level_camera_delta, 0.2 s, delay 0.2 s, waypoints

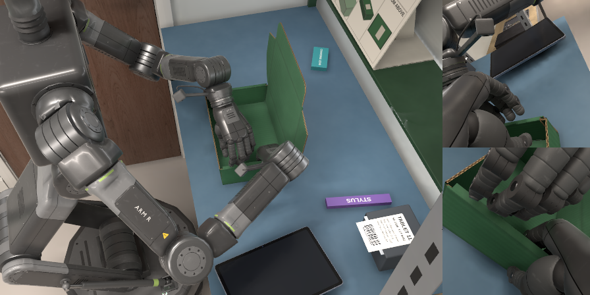R 77 1014 706, 0 100 0, -20 0 98, 4, tips 16 47 121, 22 67 124, 4 67 124, -12 66 121, -27 66 109. L -18 940 715, -1 98 -20, -48 17 86, 24, tips 15 -27 124, 21 -66 125, 4 -66 125, -12 -67 121, -27 -69 109. Base. Camera 1036, -3 78 62, 100 4 0

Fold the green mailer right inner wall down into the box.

R500500500500501500496t501511495i499490497m500494498r500496499l500500500 L499510507500500500501t500500500i500500500m500499500r500500500l500500500 B500500500
